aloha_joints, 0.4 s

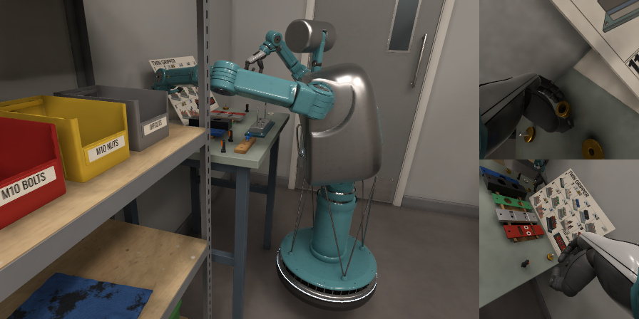R joints 99 69 -37 116 96 -96 17, 485 -309 1021, 1 -1 -100, 87 50 0, 6, tips 18 32 106, 18 62 108, 6 43 75. L joints 124 22 -119 52 101 -48 27, 778 210 868, 0 -1 -100, -100 9 0, 47, tips 15 -16 124, 24 -78 126, 6 -78 125. Torso joints 127. Base. Camera 87 1253 1210, 26 -89 -37, -96 -29 3
[2.170, 0.377, -2.082, 0.908, 1.762, -0.829, 0.464, 0.49, 0.015, -0.016, 0.124, 0.024, -0.078, 0.126, 0.006, -0.078, 0.125, 1.727, 1.212, -0.638, 2.023, 1.673, -1.680, 0.289, 0.06, 0.018, 0.032, 0.106, 0.018, 0.062, 0.108, 0.006, 0.043, 0.075, 0.127, 0.000, 0.000, 0.000]

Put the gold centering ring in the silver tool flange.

[2.170, 0.377, -2.082, 0.909, 1.762, -0.830, 0.464, 0.39, 0.015, -0.021, 0.124, 0.024, -0.072, 0.126, 0.006, -0.073, 0.125, 1.727, 1.212, -0.638, 2.023, 1.673, -1.681, 0.289, 0.06, 0.018, 0.032, 0.106, 0.018, 0.062, 0.108, 0.006, 0.043, 0.075, 0.127, 0.000, 0.000, 0.000]
